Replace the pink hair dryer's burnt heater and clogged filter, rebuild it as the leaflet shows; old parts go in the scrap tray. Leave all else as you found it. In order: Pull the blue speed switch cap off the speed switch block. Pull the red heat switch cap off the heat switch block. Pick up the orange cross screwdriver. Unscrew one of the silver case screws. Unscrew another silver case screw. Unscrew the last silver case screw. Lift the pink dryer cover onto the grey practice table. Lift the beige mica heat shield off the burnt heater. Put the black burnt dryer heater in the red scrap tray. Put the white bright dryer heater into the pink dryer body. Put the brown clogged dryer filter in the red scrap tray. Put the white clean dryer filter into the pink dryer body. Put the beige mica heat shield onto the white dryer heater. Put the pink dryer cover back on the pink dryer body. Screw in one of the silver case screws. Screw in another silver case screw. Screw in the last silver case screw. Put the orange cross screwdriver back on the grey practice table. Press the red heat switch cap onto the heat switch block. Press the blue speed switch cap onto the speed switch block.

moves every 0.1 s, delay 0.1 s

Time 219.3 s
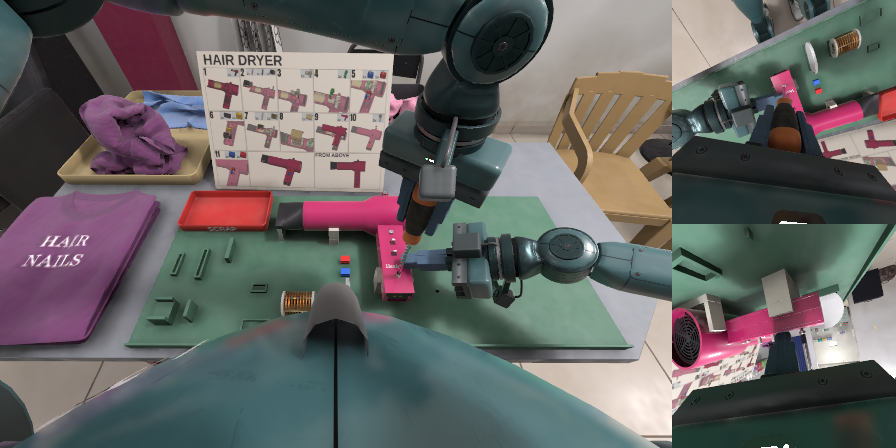C552 R527604314414545524473501404000e630550259 L524572308500600501407499538029e451503307 E500552

L499502500500440500500e503483491
L499502500501440500500
L500501500501444500500
L500498500500465500500e503488492
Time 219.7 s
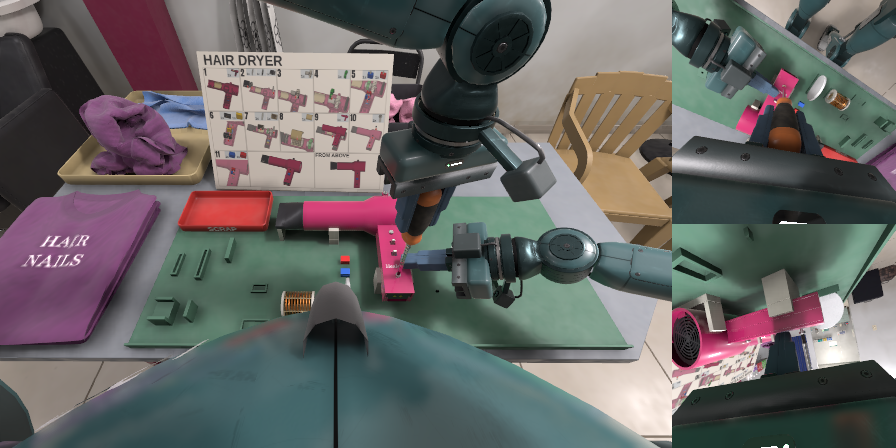C552 R527604314414545524473501404000e630550259 L524572308499600501411500454029e453497303 E500552

L500495501500491500500
L500495501501523500500
L501498501500547500500e495512508
L501500500500557500500
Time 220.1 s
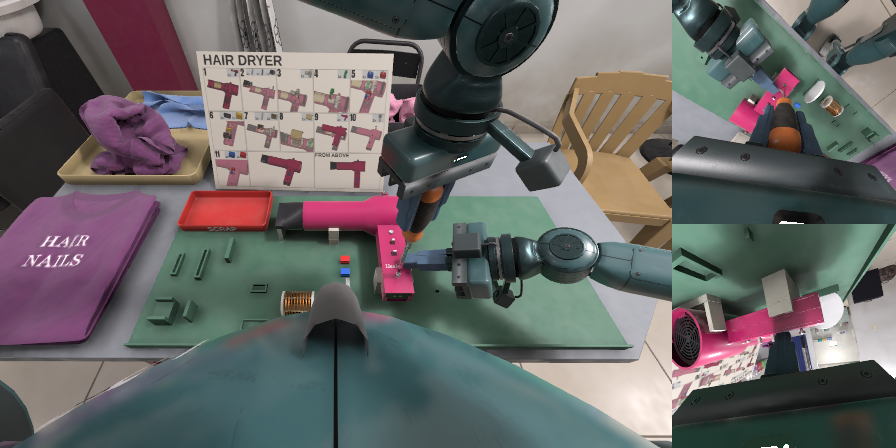C552 R527604314414545524473501404000e630550259 L524570308500600502401500487029e452497303 E500552

L501500500500558500500
L501500500500559501500e498515508
L501500500500559501500
L501500500500559501500
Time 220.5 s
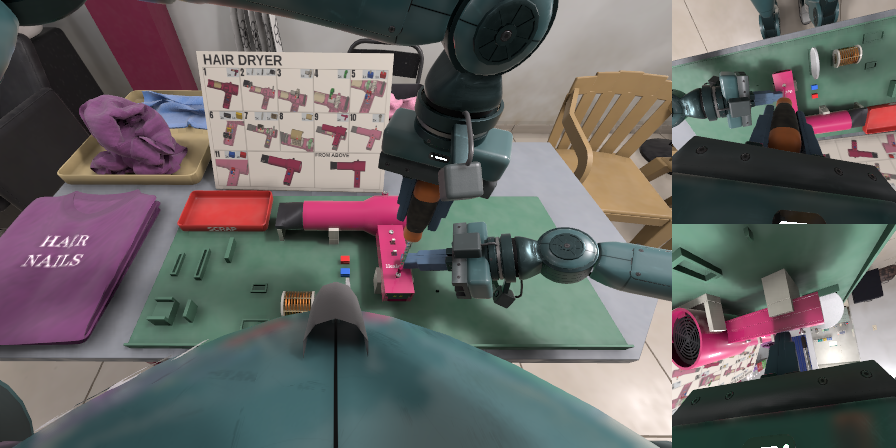C552 R527604314414545524473501404000e630550259 L525570308500600501427499568029e451504307 E500552

L501500500500559500500e499513506
L501500500500560500500
L500500499501560500500
L500501499501559500500e499511504
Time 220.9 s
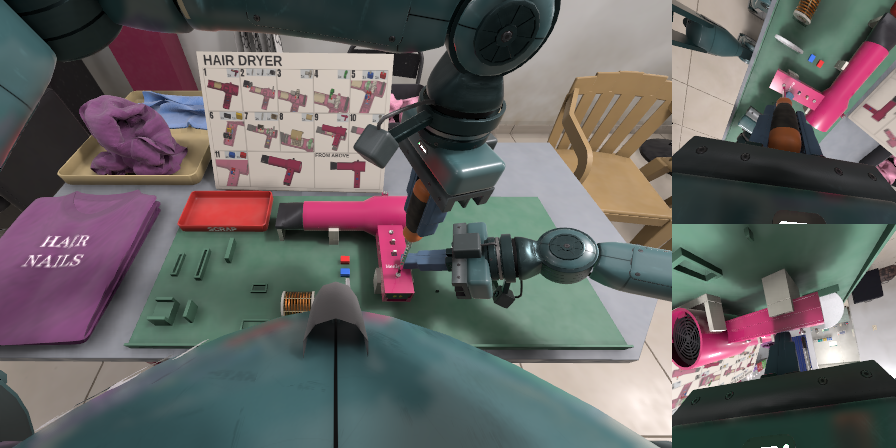C552 R527605314414545524473501404000e629550259 L525570308500600502496498600029e450511310 E500552

L500500499500559501500
L500500499500559501500
L500500499500559500500e499510503
L499500499500559500500
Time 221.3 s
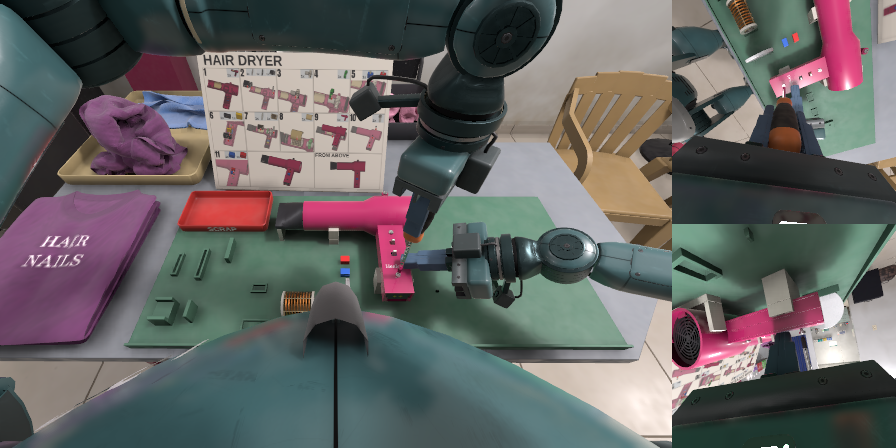C552 R527604314414545524473501404000e629550259 L525570307500600501575499567029e450516311 E500552

L499500500501559500500e500508502
L499501500500559500500
L499500500500560500500e500508502
L499500501500560501500
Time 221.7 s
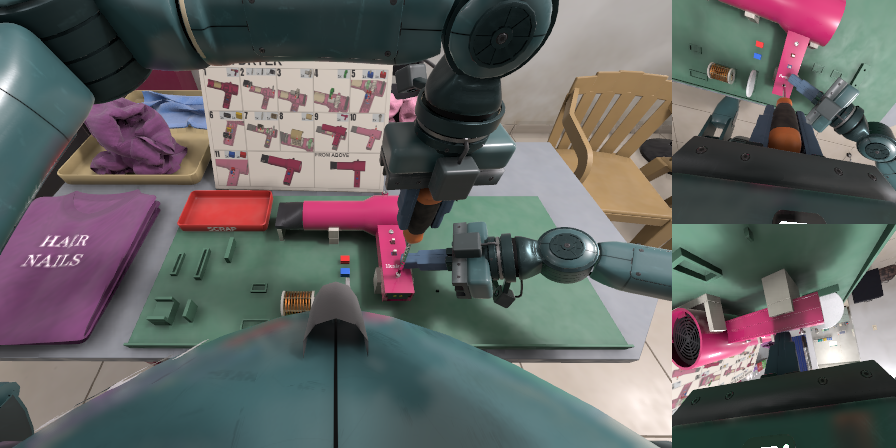C552 R527604314414545524474501404000e630550259 L524570307500600501599500484029e450519312 E500552

L499500500501559500500
L500500500500559500500e500506501
L499500501500555500500
L500500501500535500500
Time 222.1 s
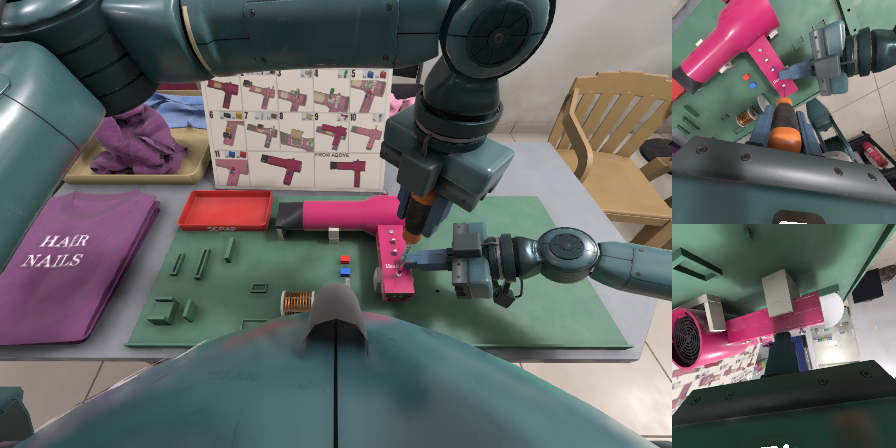C552 R527604314414545524473501404000e630550259 L524570307500600501552501415029e450522313 E500552

hold
L500500500500502500500
hold
hold
L500503501
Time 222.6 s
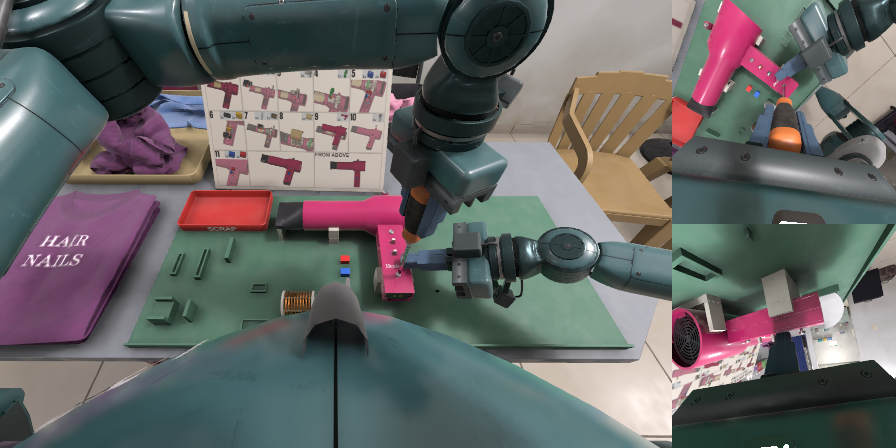C552 R527604314414545524473501404000e630550259 L524570307500600501542501409029e450523313 E500552

L500506501500496500500
L500505500500477500500
L500503500500456500500
L501502500500447500500e499493499
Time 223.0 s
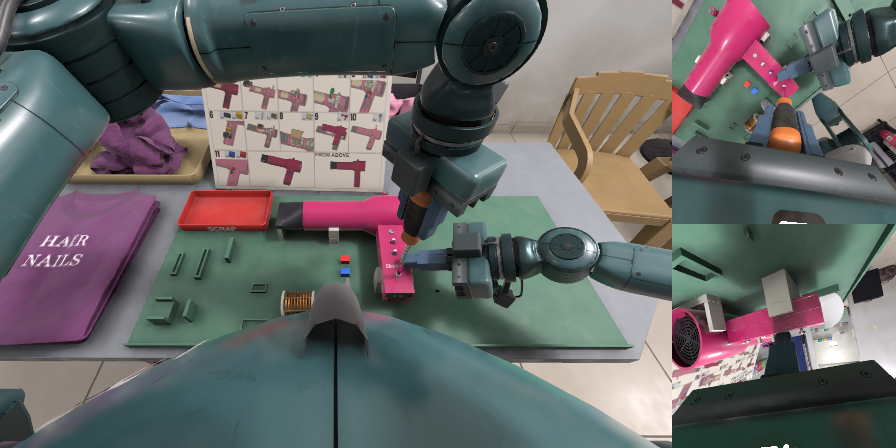C552 R527604314414545524473501404000e630550259 L524571308500600502576501435029e450523313 E500552

L501502500500445500500
L501502500500444500500e501491498
L501502500500444500500
L501502500500444500500
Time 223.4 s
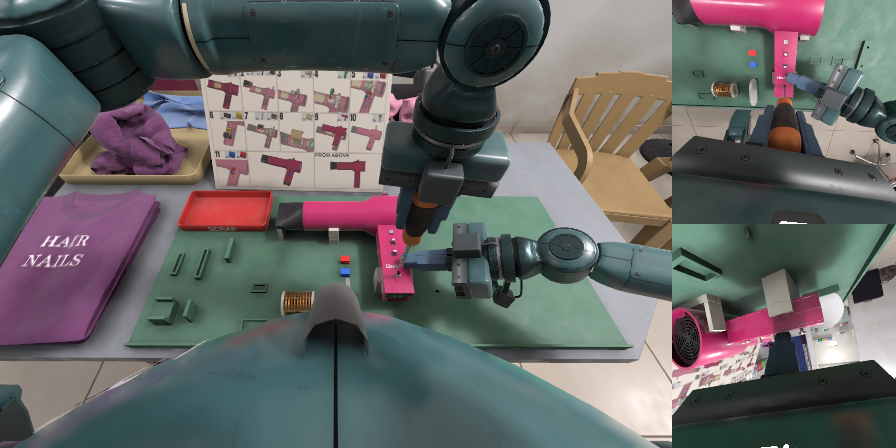C552 R527604314414545524473501404000e630550259 L524571307500600502600500502029e450520313 E500552

L501502500500444500500e501491498
L501502501499443500500
L501502501499443500500e501489497
L501502501500444500500
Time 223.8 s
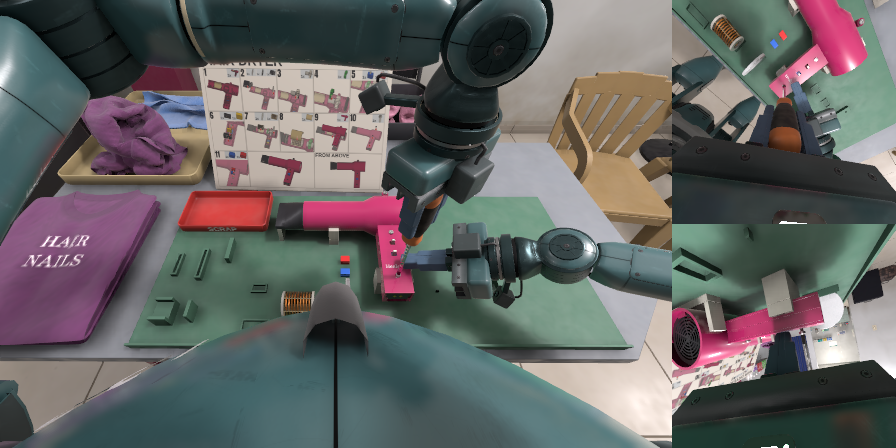C552 R527604314414545524474501404000e630550259 L525572308500600502557499582029e450516312 E500552

L501502501500444500500
L501502501500444500500
L501502502500444499500e501488496
L500502502500444499500
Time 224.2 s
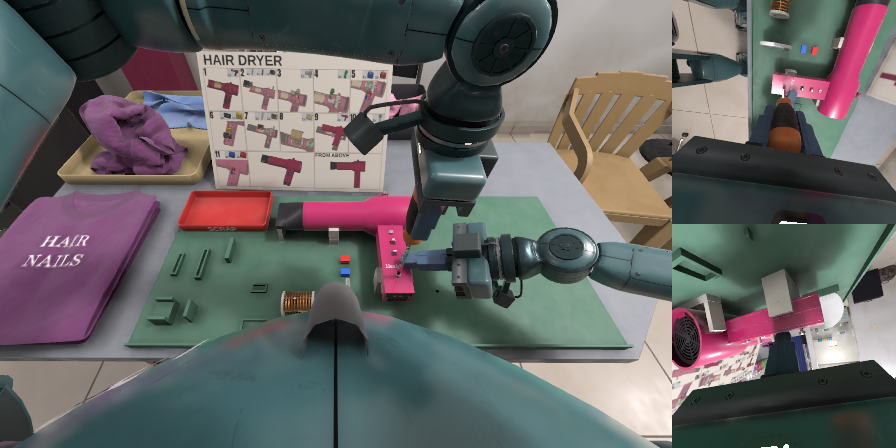C552 R527604314414545524474501404000e630550259 L525572308499600502479498598029e451512310 E500552

L500502502500444499500
L500502501500444500500e501488495
L500502501500448500500
L500502501500467500500
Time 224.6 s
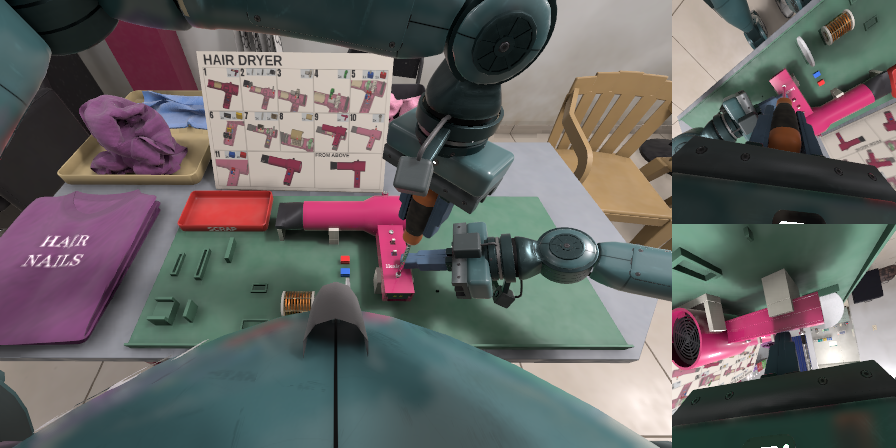C552 R527604314414545524473501404000e630550259 L525571308499600502420498561029e451507308 E500552

hold
L500502501500498499500
hold
hold
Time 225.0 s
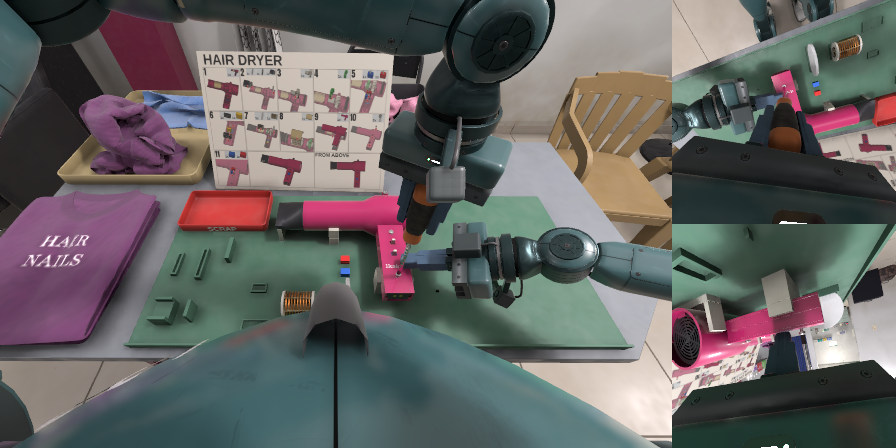C552 R527604314414545524474501404000e630550259 L525571308500600501414499552029e451506308 E500552

L501494500500506500500
L501487501500515500500
L500488504500531500500e499499500
L500493507500545500500
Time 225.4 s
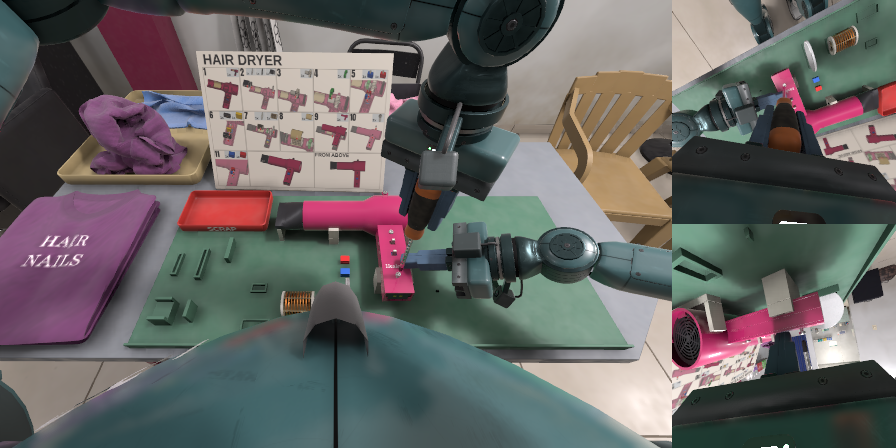C552 R527604314414545524473501404000e630550259 L525568309500600501429499571029e451506308 E500552

L500497510500552500500
L500500512501554501500
L500501513501554501500e500511504
L500500512500553500500e500509503
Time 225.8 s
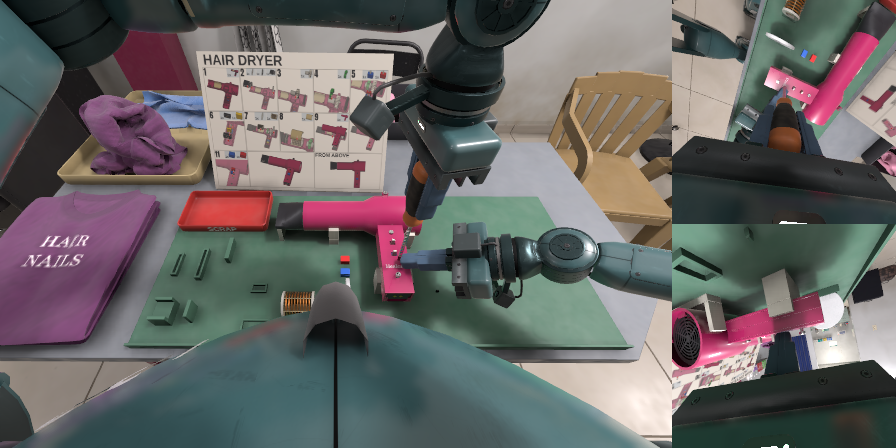C552 R527605314414545524473501404000e629550259 L525567314499600502511499599029e450512310 E500552

L500499513500553500500e500510503
L500500513501554500500e500511503
L500501513501554500500e502510503
L500500513500554500500e501508502
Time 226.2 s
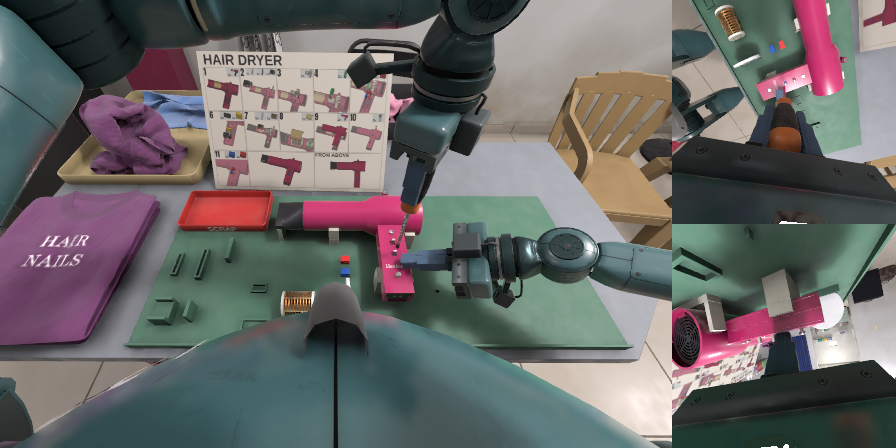C552 R527604314414545524474501404000e630550259 L525567319500600502572499569029e450516312 E500552

L499500513500553500500e501507502
L499501513501553500500e501508502
L499500514501554500500e503508502
L500500513501554501500e502507501
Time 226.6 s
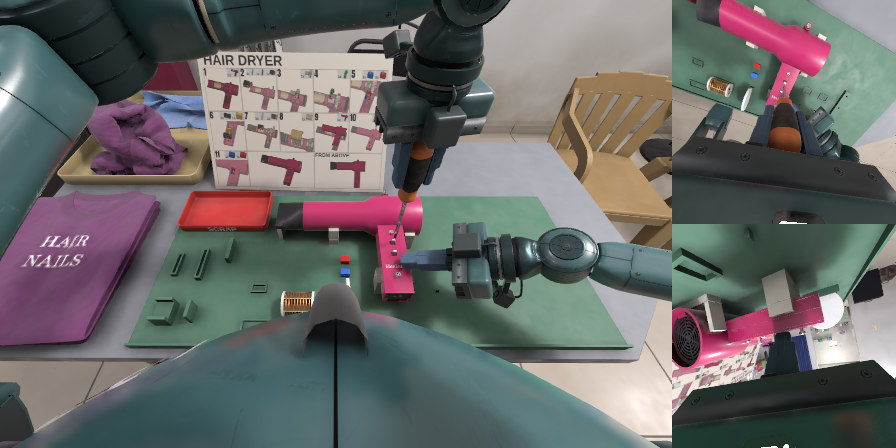C552 R527604314414545524473501404000e630550259 L524567325500600501599500487029e451520312 E500552

L499500513501554501500e502506501
L499501513500552500500e502505501
L500505511500540500500
L500509507500527500500
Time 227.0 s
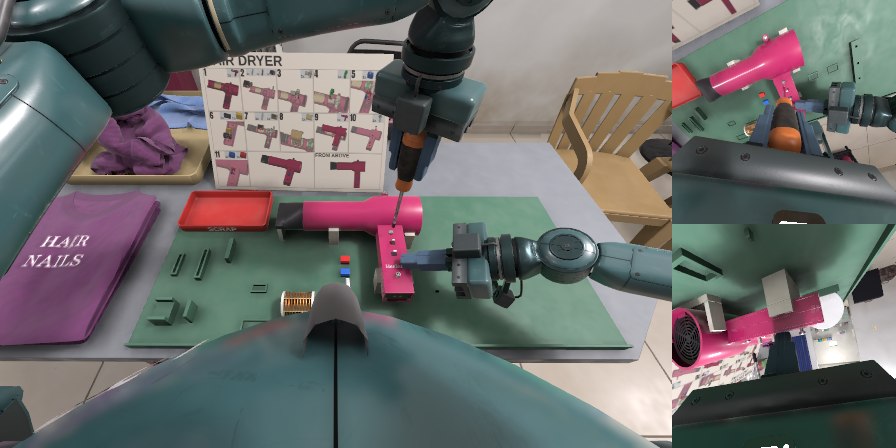C552 R527604314414545524473501404000e630550259 L524569330499600501570501429029e452523313 E500552

L500507503500514500500
hold
hold
hold
hold
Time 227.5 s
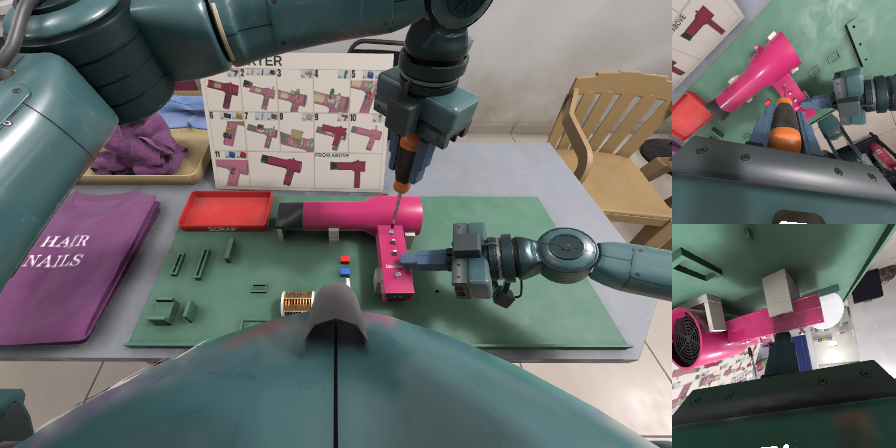C552 R527604314414545524473501404000e630550259 L524570331499600501564501423029e452524313 E500552

L501506499
L501511499500496500500
L501509499500476500500
L501503500500454500500e500496499
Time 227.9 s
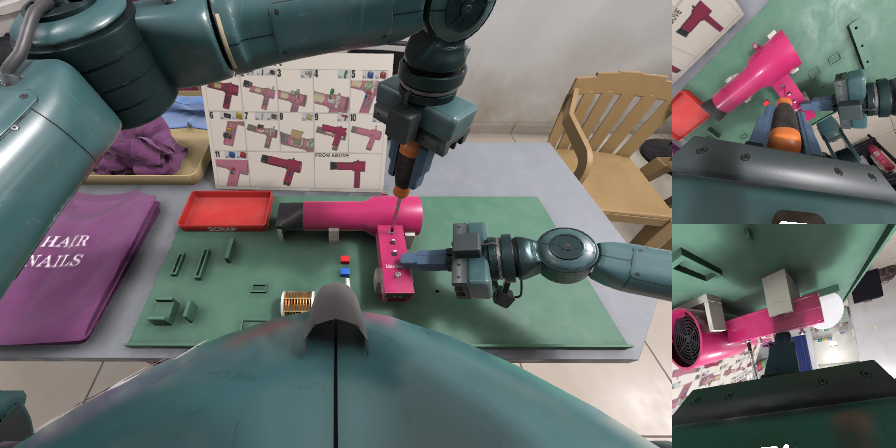C552 R527605314414545524473501404000e630550259 L524572330499600502575502434029e452525313 E500552

L501502499500443500500
L501502500500440499500
L501502500500440499500e501497500
L501501501499440499500
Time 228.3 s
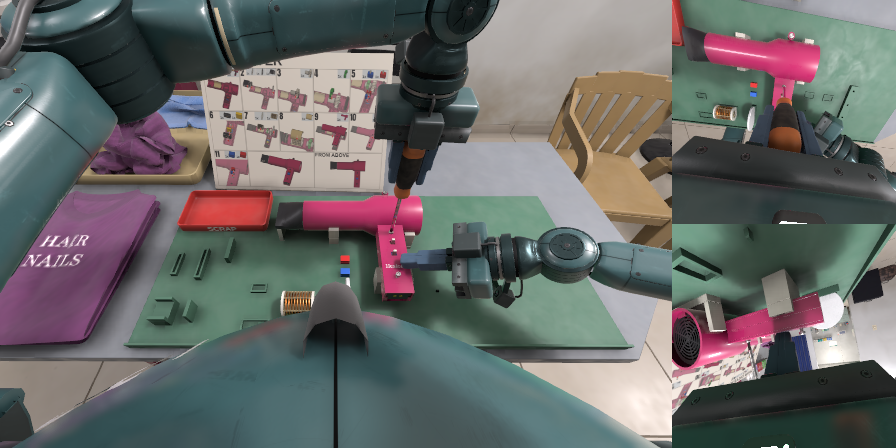C552 R527605314414545524474501404000e630550259 L524573330500600502599500514029e452523313 E500552

L501501501499441499500e502494499
L501501501499441499500
L501501501500440500500
L501501501500440500500e503495499
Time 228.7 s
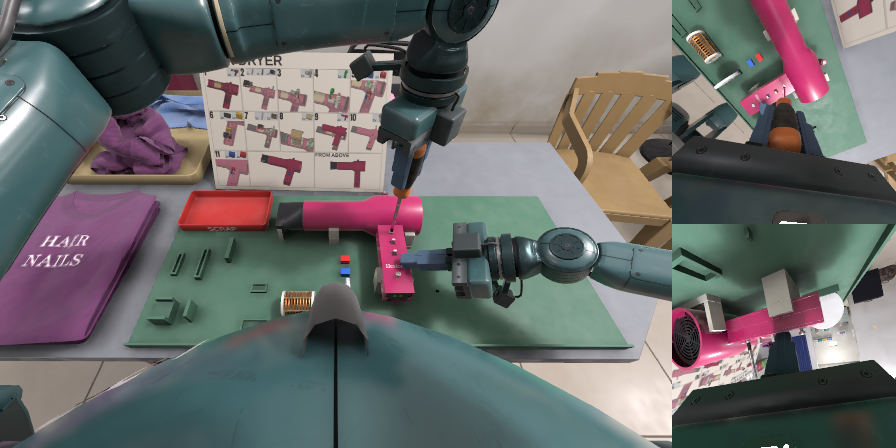C552 R527604314414545524473501404000e630550259 L525572330499600502552499586029e453521312 E500552

L501501501500441499500
L500501501500441499500e499492498
L500501502500441499500
L500501502500441499500
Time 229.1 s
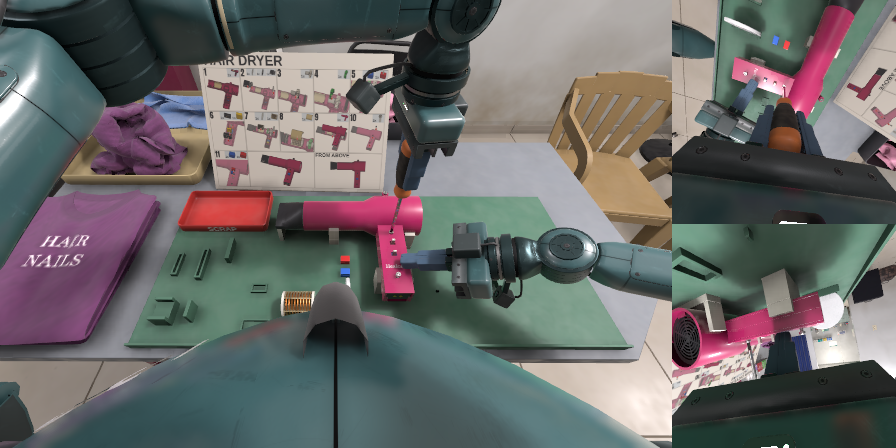C552 R527604314414545524473501404000e630550259 L525572331499600502467498594029e453518312 E500552

L500501501500440499500e499492498
L500501501500440499500
L500501501500441499500
L499501501500441499500e499493498
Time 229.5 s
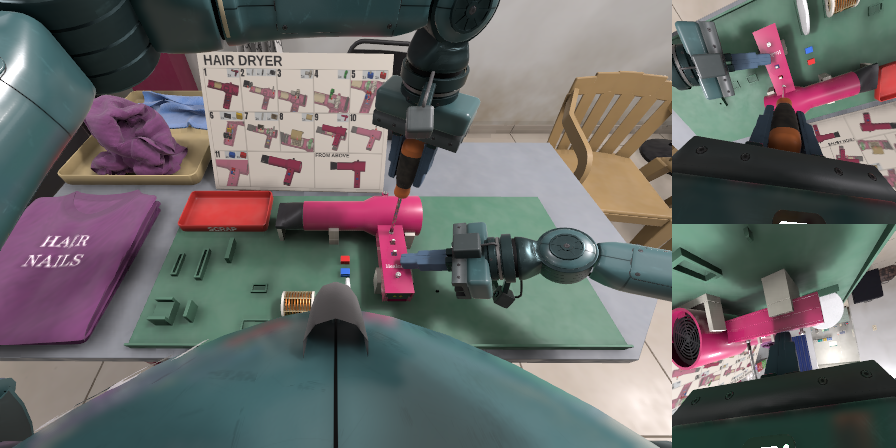C552 R527604314414545524473501404000e630550259 L525573331499600502406498534029e453516311 E500552

L499501501500441499500
L499501501500441499500e499490497
L500501500500440499500
L500500500500444499500
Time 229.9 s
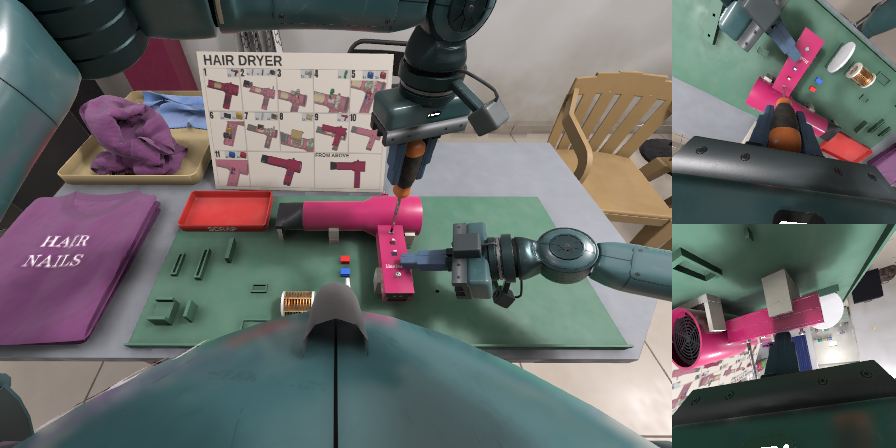C552 R527605314414545524474501404000e630550259 L524573331499600501420500440029e453512310 E500552

L500497500500465499500
L500494501500492500500
L501494501501523500500e500498499
L501498501501547500500e499503501
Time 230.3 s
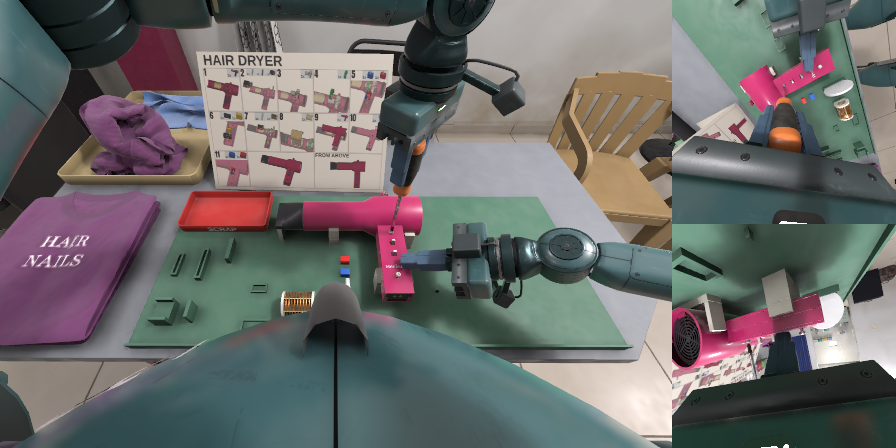C552 R527604314414545524473501404000e629550259 L524571331500600502418501443029e453510309 E500552

L501500501500557501500
L500500500500559501500
L501500500500559501500e501509503
L501500500500559501500
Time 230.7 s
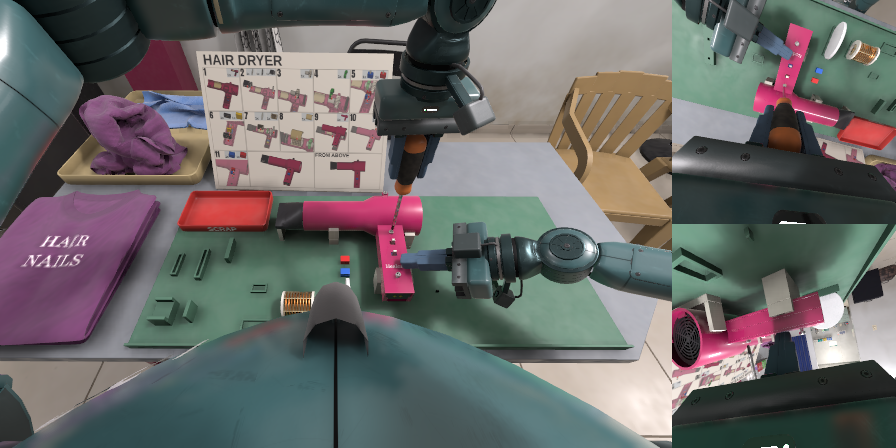C552 R527604314414545524474501404000e630550259 L524571331499600502401499516029e453514311 E500552

L502500500500559501500e501505501
L500500500500559501500
L501500500500559501500
L501500500500559500500e500507502
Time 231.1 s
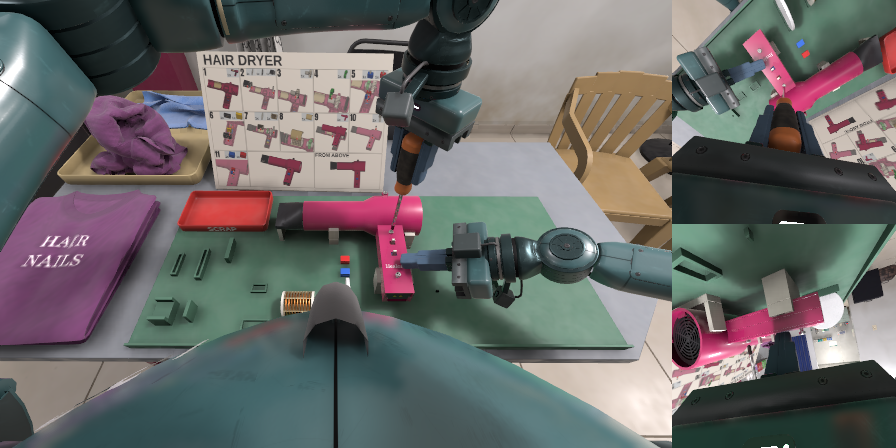C552 R527604314414545524473501404000e630550259 L525571331499600502460498592029e453517312 E500552

L500500499500559500500
L500500499500559501500
L500500499500560501500e500505501
L500500499500560501500
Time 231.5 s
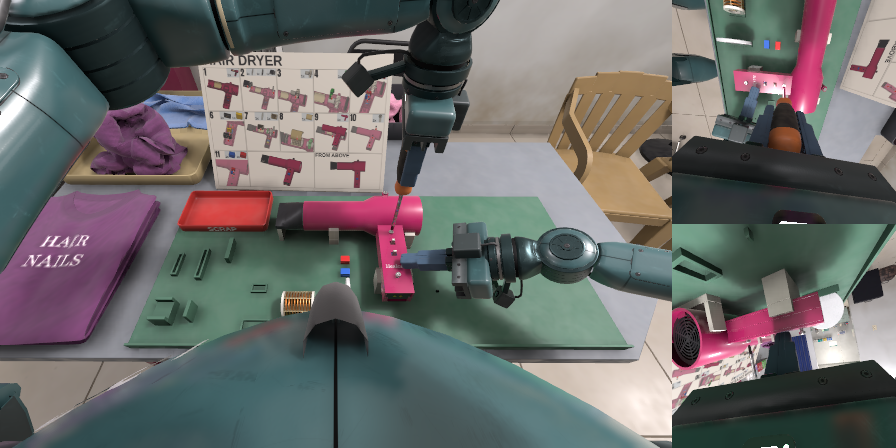C552 R527605314414545524474501404000e629550259 L525571330499600502546499589029e453520312 E500552

L499500500501559500500
L499501499500559500500e499504501
L499500500500559501500
L500499500500559501500
